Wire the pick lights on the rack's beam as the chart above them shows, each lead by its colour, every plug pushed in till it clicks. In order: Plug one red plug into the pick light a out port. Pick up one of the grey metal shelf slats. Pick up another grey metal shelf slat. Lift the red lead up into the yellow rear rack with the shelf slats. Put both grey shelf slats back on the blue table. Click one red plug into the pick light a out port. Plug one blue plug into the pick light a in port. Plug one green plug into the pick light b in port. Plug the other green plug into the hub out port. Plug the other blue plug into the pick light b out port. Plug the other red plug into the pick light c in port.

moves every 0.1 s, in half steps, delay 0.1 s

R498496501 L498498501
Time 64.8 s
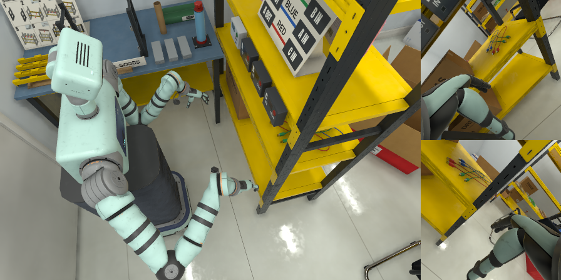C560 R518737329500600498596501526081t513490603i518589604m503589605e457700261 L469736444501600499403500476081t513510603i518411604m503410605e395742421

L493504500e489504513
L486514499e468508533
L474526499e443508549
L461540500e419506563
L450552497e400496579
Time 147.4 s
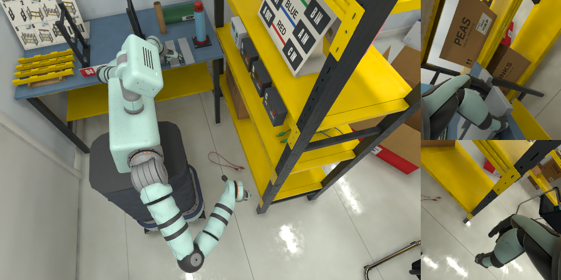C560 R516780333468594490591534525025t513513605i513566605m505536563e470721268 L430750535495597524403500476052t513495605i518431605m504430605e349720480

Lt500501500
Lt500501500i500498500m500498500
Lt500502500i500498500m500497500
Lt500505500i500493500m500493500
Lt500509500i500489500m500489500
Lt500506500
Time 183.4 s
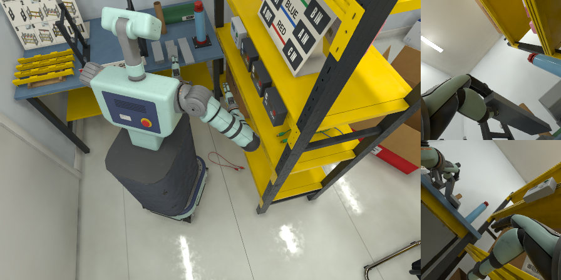C560 R505772494480543588488410541081t513489603i518589604m504590605e529735386 L429738528477499597499600501007t507471603i519454604m506449606e367753478

hold
hold
Lt513465480m500518490
hold
Li498523487m500515492
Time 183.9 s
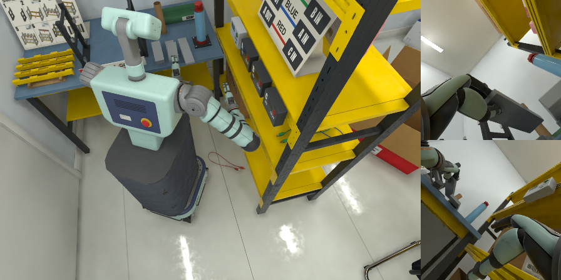C560 R505772494480543588488410541081t513489603i518589604m504590605e529735386 L429738528477499597499600501008t514472604i518452605m504452605e367753478

hold
Lt502464479i498524486
Lm497513491
hold
Lt499464480m498511494
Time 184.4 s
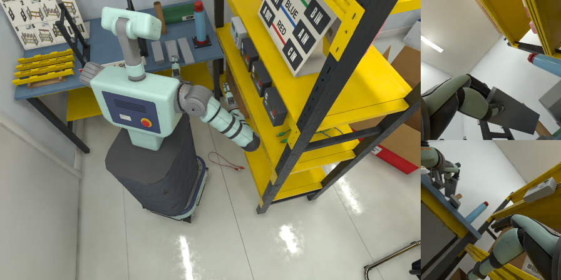C560 R505772494480543588488410541081t513489603i518589604m504590605e529735386 L429738528477499597499600501006t520472604i518451605m504456603e367753478

Lt498464479i498525486m501506497
hold
Lt497464480m499508495
hold
hold
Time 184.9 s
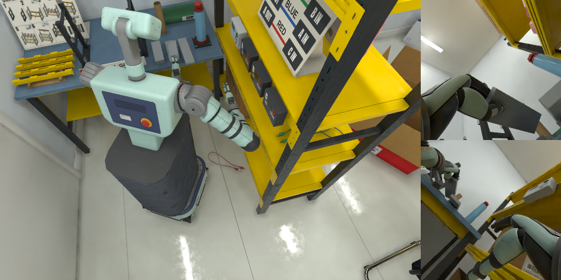C560 R505772494480543588488410541081t513489603i518589604m504590605e529735386 L429738528477499597499600501006t519472604i518451605m504455603e367753478

Lm501508496
hold
hold
Lt499465480m500511494
hold
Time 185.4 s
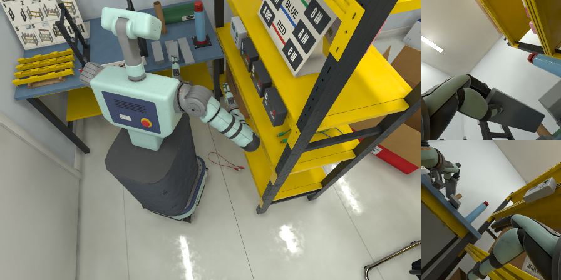C560 R505772494480543588488410541081t513489603i518589604m504590605e529735386 L429738528477499597499600501007t516472604i518451605m504453604e367753478

hold
hold
hold
hold
hold
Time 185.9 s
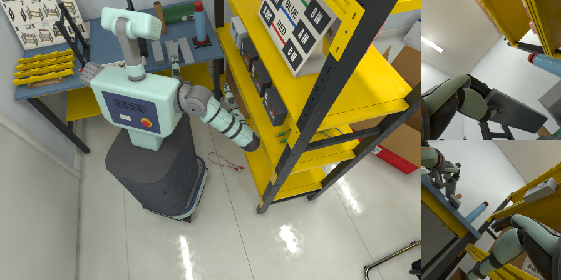C560 R505772494480543588488410541081t513489603i518589604m504590605e529735386 L429738528477499597499600501008t514471604i518451605m504451605e367753478

Li497524487
hold
hold
Lt504466481i497523487m500515492
hold
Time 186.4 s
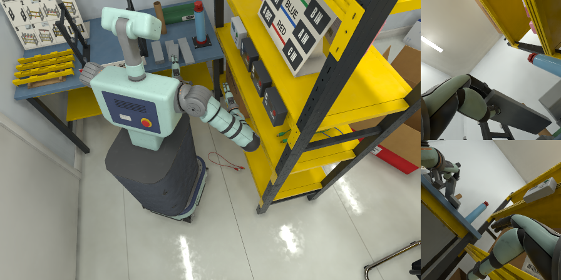C560 R505772494480543588488410541081t513489603i518589604m504590605e529735386 L429738528477499597499600501008t511471604i519452605m503450606e367753478

hold
Li498524487m505513494
hold
Lm503514493
Lt506466481m500517491
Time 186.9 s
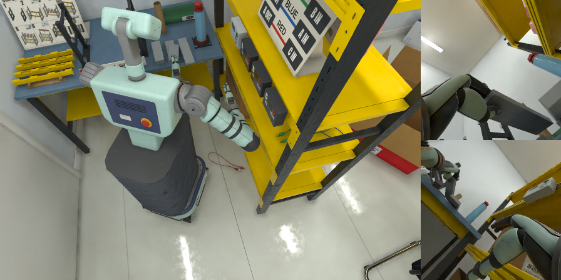C560 R505772494480543588488410541081t513489603i518589604m504590605e529735386 L429738528477499597499600501008t510471604i518452605m505449606e367753478

hold
hold
hold
hold
Lt508466481m499518490
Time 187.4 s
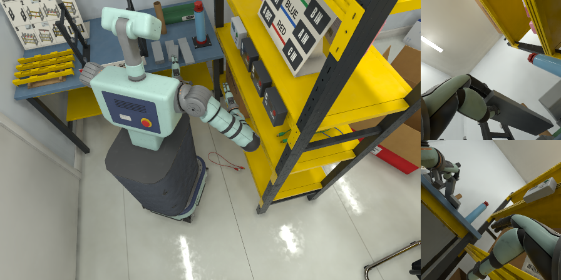C560 R505772494480543588488410541081t513489603i518589604m504590605e529735386 L429738528477499597499600501008t510471603i518452605m505449606e367753478

hold
hold
hold
Lt508466481m501516491
hold
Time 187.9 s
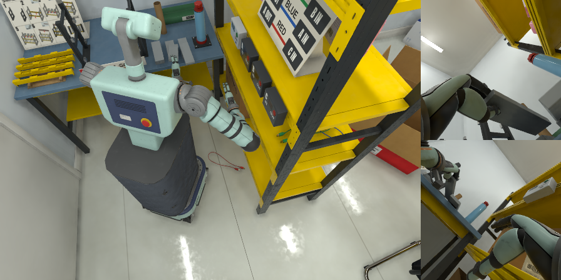C560 R505772494480543588488410541081t513489603i518589604m504590605e529735386 L429738528477499597499600501008t511471604i518452605m503450606e367753478

Lt508466481m500517490
Lm496519489
Lm498518490
Lt507465480m502513492
hold
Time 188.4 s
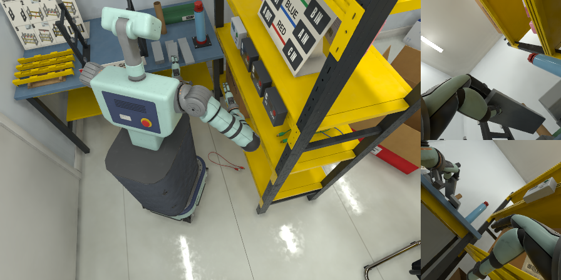C560 R505772494480543588488410541081t513489603i518589604m504590605e529735386 L429738528477499597499600501008t514472604i518452605m505452605e367753478

Lm499515492
Lm497516491
Lm499515492
Li498524486m502510494
hold
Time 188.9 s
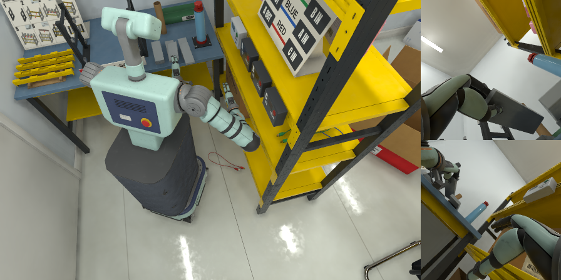C560 R505772494480543588488410541081t513489603i518589604m504590605e529735386 L429738528477499597499600501007t515472604i518452605m503453604e367753478

Lm501512494
Lt503467482i498522488
Lt502470485i498519490m498512493
Lt502473488i498518492m497513493
Lt502475489i499518492m498511494
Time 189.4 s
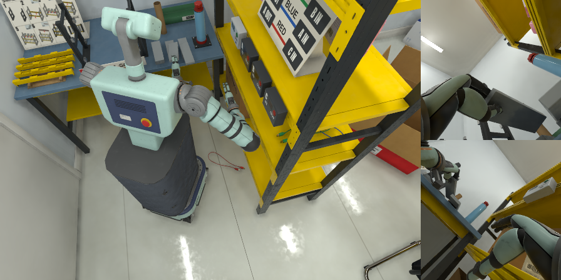C560 R505772494480543588488410541081t513489603i518589604m504590605e529735386 L429738528477499597499600501008t515472604i517451605m504453604e367753478

Lt501476490m500507497
Lt500477490i500518492m500506497
Li500517492m501505497
Lt500478491i501518492
hold
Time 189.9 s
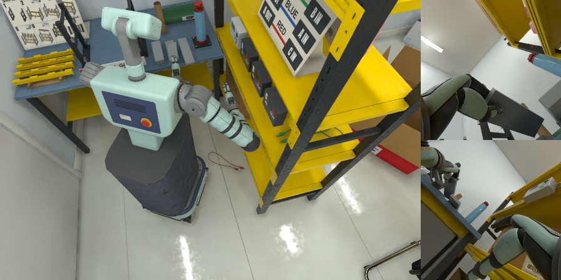C560 R505772494480543588488410541081t513489603i518589604m504590605e529735386 L429738528477499597499600501008t515472604i516451605m503453604e367753478

Li500517492
Li500516493m501507497
hold
Li497513495m501509496
hold
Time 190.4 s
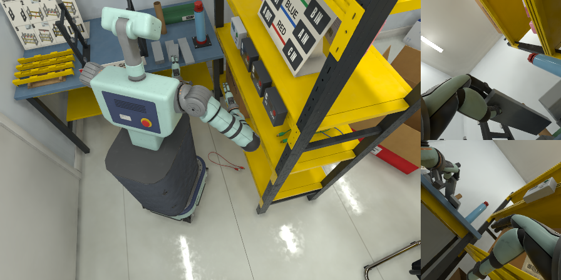C560 R505772494480543588488410541081t513489603i518589604m504590605e529735386 L429738528477499597499600501009t513472604i520452605m503450605e367753478

hold
hold
Lt502479492i498514493m500510495
hold
hold
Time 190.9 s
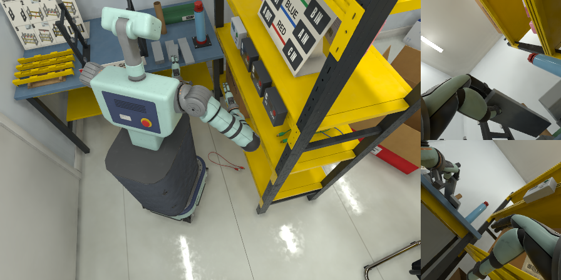C560 R505772494480543588488410541081t513489603i518589604m504590605e529735386 L429738528477499597499600501009t513472604i519451605m503451605e367753478

hold
hold
hold
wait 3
Lt503478491i498513494
hold
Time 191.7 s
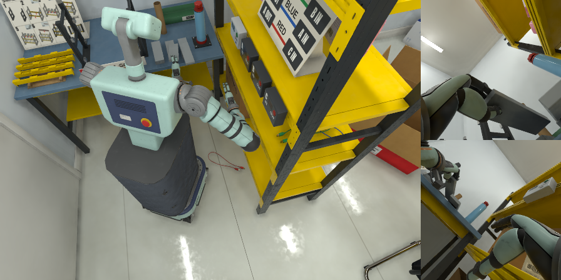C560 R505772494480543588488410541081t513489603i518589604m504590605e529735386 L429738528477499597499600501009t513473604i519452605m503451605e367753478

hold
hold
hold
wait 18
Lt504478491i498514494
hold
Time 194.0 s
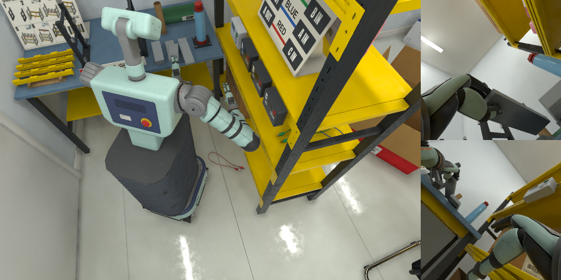C560 R505772494480543588488410541081t513489603i518589604m504590605e529735386 L429738528477499597499600501009t513472604i518451605m503451605e367753478

hold
Li501516493m501508496
hold
hold
Lt500478491i496514494
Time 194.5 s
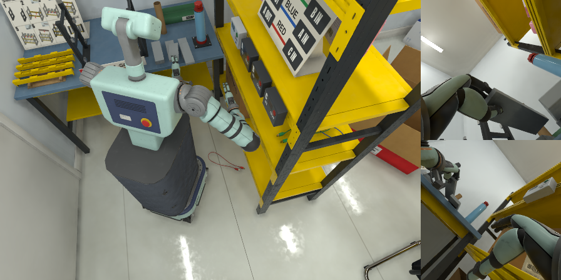C560 R505772494480543588488410541081t513489603i518589604m504590605e529735386 L429738528477499597499600501009t515473604i521452605m503452605e367753478

hold
hold
hold
hold
hold
hold
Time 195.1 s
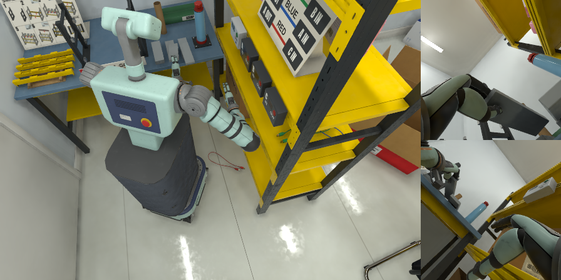C560 R505772494480543588488410541081t513489603i518589604m504590605e529735386 L429738528477499597499600501009t514472604i518451605m503451605e367753478

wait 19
Lt500480492
Lt500481493i499514494m500508496
Lt500482494i499513495m500507497
Lt500483494i499512495
hold
Lt500483494
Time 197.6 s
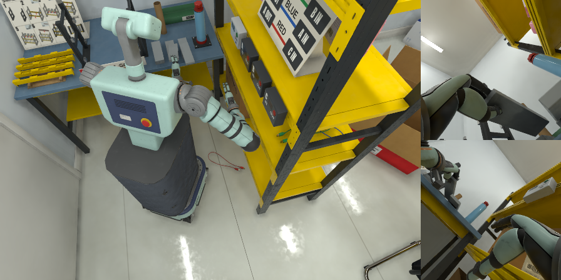C560 R505772494480543588488410541081t513489603i518589604m504590605e529735386 L429738528477499597499600501009t513473604i517451605m502451605e367753478

Li500511496
Lt500484495m501506497
hold
Li499510496m501507497
Lt501483494
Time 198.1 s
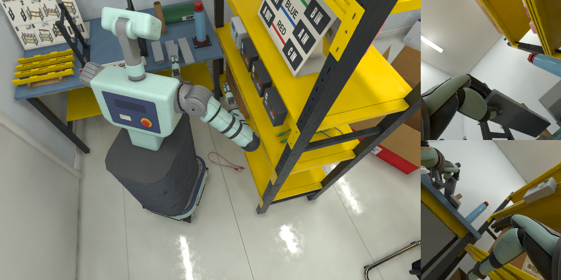C560 R505772494480543588488410541081t513489603i518589604m504590605e529735386 L429738528477499597499600501009t512473604i518452605m503451605e367753478

hold
hold
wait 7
Lt502484495
hold
hold
